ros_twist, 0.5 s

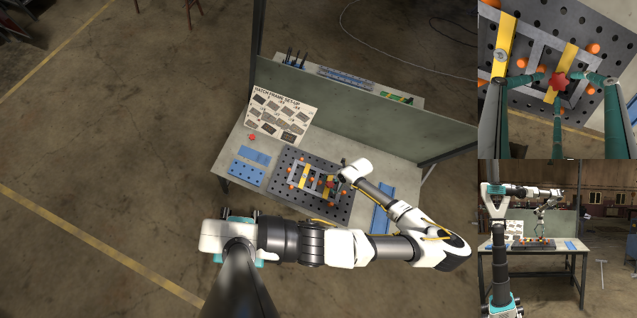R 353 -512 945, 1 -1 -100, -43 -90 0, 63, tips 0 -38 199, 33 18 200, -33 19 199. Base. Camera 27 -7 2043, 36 4 -93, 11 -99 -1

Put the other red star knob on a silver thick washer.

twist: {linear: {x: 0.036, y: 0.070, z: 0.020}, angular: {x: 0.00, y: 0.01, z: 0.65}}
gripper: {position: 0.063}
thumb: {thumb_x: 0.000, thumb_y: 0.000, thumb_z: 0.000}
index: {index_x: 0.000, index_y: 0.000, index_z: 0.000}
middle: {middle_x: 0.000, middle_y: 0.000, middle_z: 0.000}
cmd_vel: {linear: {x: 0.000, y: 0.000}, angular: {z: 0.000}}
